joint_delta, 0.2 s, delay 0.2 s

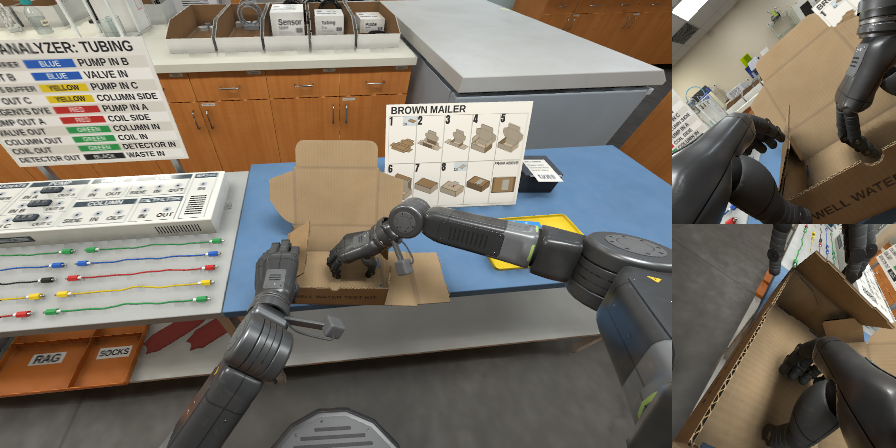R joints 67 37 -87 91 93 -47 -39, 446 -63 817, 1 1 -100, 10 99 1, 60, tips 13 7 124, 21 81 125, 4 82 125, -12 83 122, -27 86 109. L joints 1 12 -39 132 -32 -70 38, 403 71 897, 50 -2 -87, -87 3 -50, 84, tips 15 3 125, 21 -96 126, 4 -96 126, -13 -96 121, -28 -97 106. Torso joints 308. Base. Head -3 46. Camera 84 -4 1399, 67 -3 -74, -5 -100 0

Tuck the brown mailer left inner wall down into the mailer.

R485501500492507510482485t503505500i500500501m500501500r500500500l500500500 L512499495492529501486501t500500500i502501500m500500500r500500500l500500500 E499500
